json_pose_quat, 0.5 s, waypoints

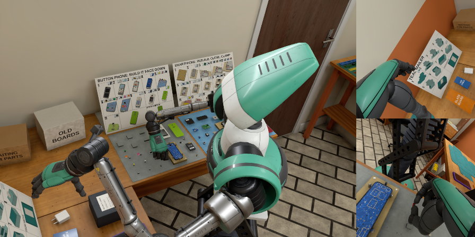R 282 -300 861, -9 -2 -100, -50 87 2, 1, tips 18 34 106, 19 56 108, 7 44 66, -9 41 59, -21 41 53. L 530 277 1293, 0 0 -100, -100 0 0, 96, tips 15 12 123, 21 -106 124, 4 -106 125, -13 -107 122, -28 -104 102. Base. Camera 237 854 2098, 0 -76 -64, -99 -9 11
{"right": {"position": [0.282, -0.300, 0.861], "rotation": [0.046, 0.258, -0.965, 0.001], "gripper": 0.001, "thumb": [0.018, 0.034, 0.106], "index": [0.019, 0.056, 0.108], "middle": [0.007, 0.044, 0.066], "ring": [-0.009, 0.041, 0.059], "little": [-0.021, 0.041, 0.053]}, "left": {"position": [0.530, 0.277, 1.293], "rotation": [0.001, 0.707, -0.707, 0.000], "gripper": 0.096, "thumb": [0.015, 0.012, 0.123], "index": [0.021, -0.106, 0.124], "middle": [0.004, -0.106, 0.125], "ring": [-0.013, -0.107, 0.122], "little": [-0.028, -0.104, 0.102]}, "base": [0.000, 0.000, 0.000]}

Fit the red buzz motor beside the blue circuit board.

{"right": {"position": [0.267, -0.389, 0.856], "rotation": [0.044, 0.248, -0.968, 0.000], "gripper": 0.000, "thumb": [0.019, 0.038, 0.104], "index": [0.020, 0.052, 0.106], "ring": [-0.010, 0.041, 0.059]}}
